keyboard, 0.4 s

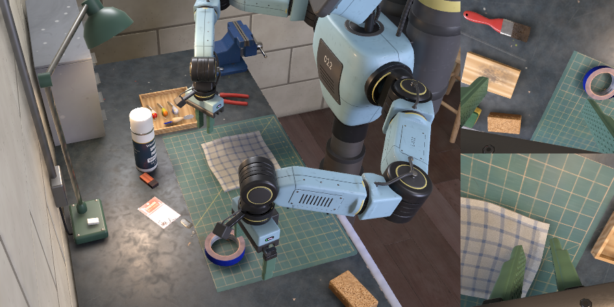R -60 1129 1320, 1 100 -1, -76 1 65, 29. L 60 953 718, 0 100 -1, -45 1 89, 110. Camera 1223, 1 69 73, 100 -1 0

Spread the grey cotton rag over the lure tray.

R> a2 f57 w4 z11
